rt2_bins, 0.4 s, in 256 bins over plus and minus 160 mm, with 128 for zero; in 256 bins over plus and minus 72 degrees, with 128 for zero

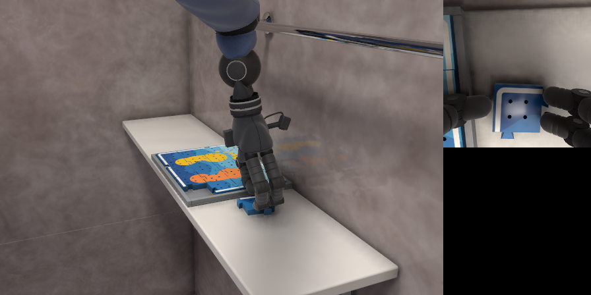R 766 -367 19, 14 -8 -99, -12 -99 6, 52, tips 0 -38 162, 15 36 164, -15 36 164. Base. Camera 393 -1073 403, 36 87 -33, 92 -38 0

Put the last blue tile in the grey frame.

0 128 128 124 128 128 128 167 128 128 128 128 128 128 128 128 128 128 128 128
